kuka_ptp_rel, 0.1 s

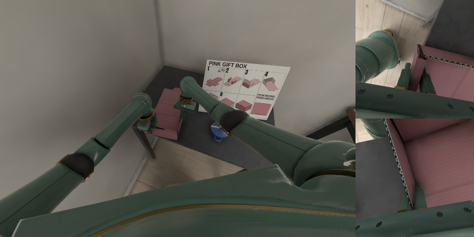R joints 50 4 -36 47 86 -121 -87, 490 -113 877, -29 18 -94, 49 87 2, 4. L joints 40 10 -51 83 79 -125 159, 441 72 897, -1 0 -100, 91 -41 -1, 20. Torso joints 435. Base. Camera 105 -12 1461, 56 -11 -82, -19 -98 0

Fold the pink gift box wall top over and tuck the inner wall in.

R: GRIP(1.1)
L: PTP_REL {A1 -0.02, A2 0.04, A3 0.00, A4 0.15, A5 0.11, A6 -0.15, A7 0.22}
L: GRIP(13.6)
